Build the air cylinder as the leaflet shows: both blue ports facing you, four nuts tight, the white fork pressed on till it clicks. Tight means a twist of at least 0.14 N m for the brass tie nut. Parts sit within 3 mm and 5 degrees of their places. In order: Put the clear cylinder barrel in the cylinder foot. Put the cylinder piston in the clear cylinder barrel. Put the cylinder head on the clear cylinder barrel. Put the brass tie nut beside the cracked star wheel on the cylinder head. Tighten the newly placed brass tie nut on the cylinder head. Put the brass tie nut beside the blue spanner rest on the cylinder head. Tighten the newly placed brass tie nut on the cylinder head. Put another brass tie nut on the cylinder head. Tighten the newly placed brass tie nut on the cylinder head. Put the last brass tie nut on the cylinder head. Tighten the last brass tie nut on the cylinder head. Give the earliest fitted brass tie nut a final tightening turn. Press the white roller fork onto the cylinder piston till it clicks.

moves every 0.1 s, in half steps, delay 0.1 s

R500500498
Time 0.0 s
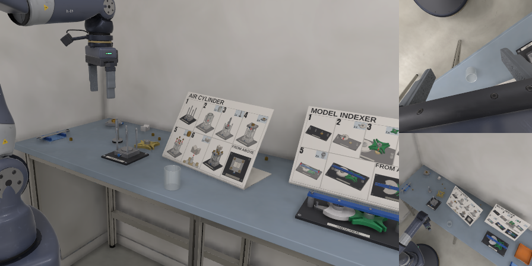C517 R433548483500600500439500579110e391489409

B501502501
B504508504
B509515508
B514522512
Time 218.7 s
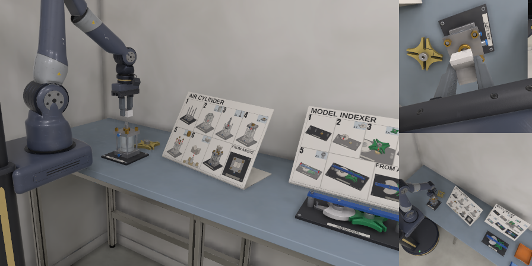C517 R429587577500600500447501415029e387471532

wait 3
R500500500
hold
R500500500
hold
hold
R500512500500498500500
R500524500
R502528500
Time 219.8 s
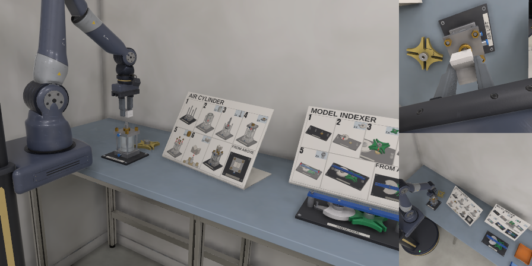C517 R429588577500600500447501415029e387471533

R500524498
R500520498
R500518500
R500518500
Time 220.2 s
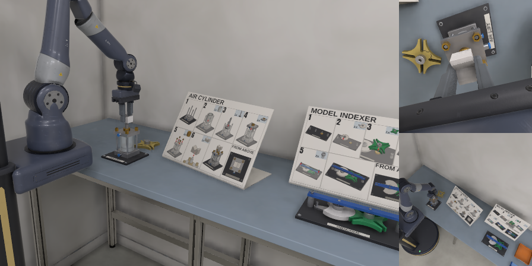C517 R429594577500600500448500415029e391472536

R500516498
R502518498
R502522498
R502524498
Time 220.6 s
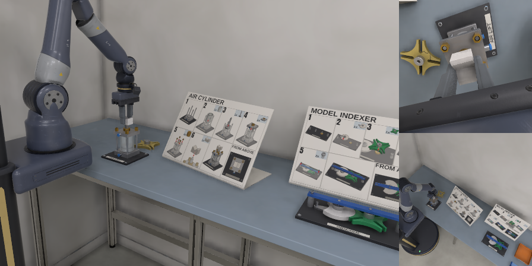C517 R429596577500600500448500415029e392472538

R502522498
R502514498
R500502498
R500492498
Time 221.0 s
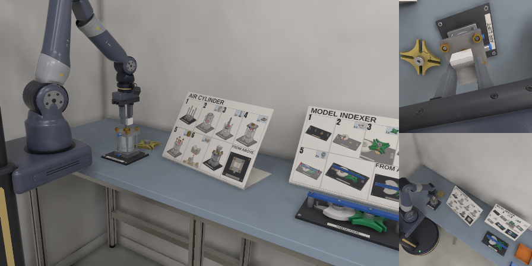C517 R429596577500600500448500415029e392472538

R502484500
R502484500
hold
hold
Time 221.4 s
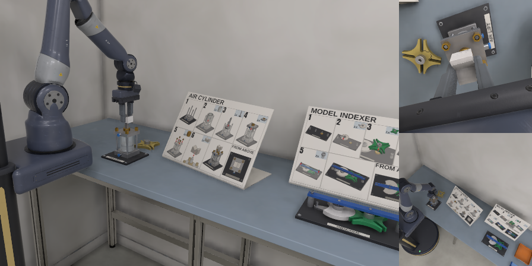C517 R429594577500600500448500415029e391472536

hold
R500506498
R500514500
R500512500
R500506500500498500535
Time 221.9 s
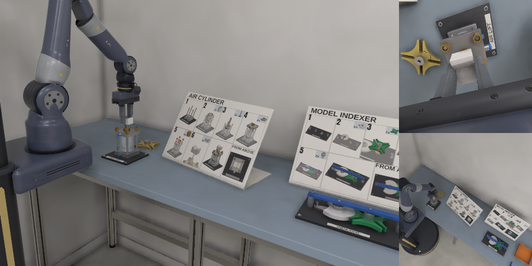C517 R429596577500600500448500415029e391472537

hold
R500502498500500500500
R500500498
hold
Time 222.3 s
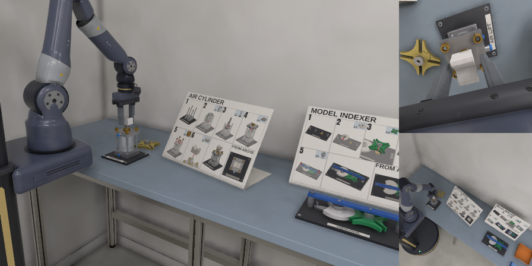C517 R429596577500600500448500415052e392472538

hold
R500494500
R500468500
R498436496
